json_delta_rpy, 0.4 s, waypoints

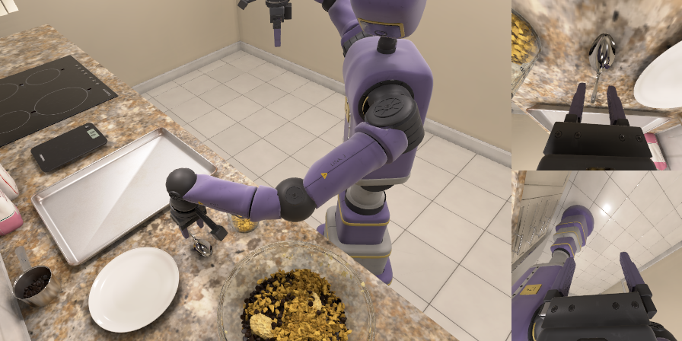R 267 -292 295, 0 0 -100, 0 -100 0, 68. L 471 233 60, 11 -11 -99, 70 71 0, 32. Camera 247 688 697, 9 -71 -70, -100 -6 -7

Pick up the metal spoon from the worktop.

{"right": {"position": {"x": 0.0, "y": -0.2, "z": -0.1}}, "left": {"position": {"x": 17.2, "y": -14.0, "z": -44.2}, "rotation": {"roll": -1.8, "pitch": -1.9, "yaw": -0.1}}}
